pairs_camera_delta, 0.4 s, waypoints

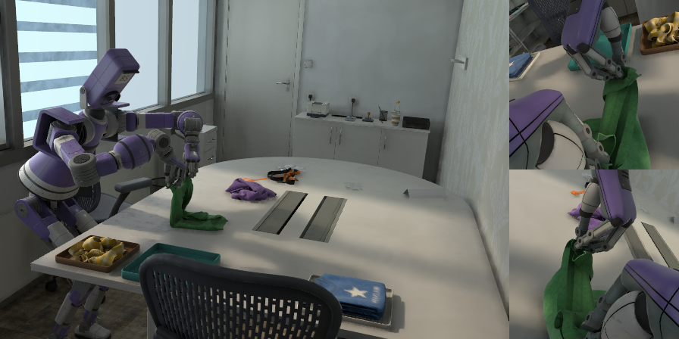R -333 59 2056, -19 94 29, 70 -8 71, 1, tips 14 34 126, 21 48 125, 4 51 126, -13 48 122. L -291 25 2189, -19 94 29, -31 -34 89, 0, tips 12 -40 125, 23 -48 125, 3 -52 125, -12 -47 122. Base. Camera 782, 6 -96 -26

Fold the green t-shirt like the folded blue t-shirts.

R: position x=+21 y=-7 z=-7 rotation rx=+0.4 ry=+0.7 rz=+3.2 grip=-1 thumb thumb_x=+3 thumb_y=+29 thumb_z=-11 index index_x=-2 index_y=-14 index_z=-6 middle middle_x=+1 middle_y=-9 middle_z=-4 ring ring_x=+0 ring_y=-1 ring_z=+0 | L: position x=+21 y=-7 z=-7 rotation rx=+1.1 ry=-2.0 rz=+2.2 thumb thumb_x=+6 thumb_y=-28 thumb_z=-11 index index_x=-4 index_y=+12 index_z=-6 middle middle_x=+1 middle_y=+6 middle_z=-3 ring ring_x=+0 ring_y=+0 ring_z=+0 | base forward=+0 left=+0 turn_left=+0.0
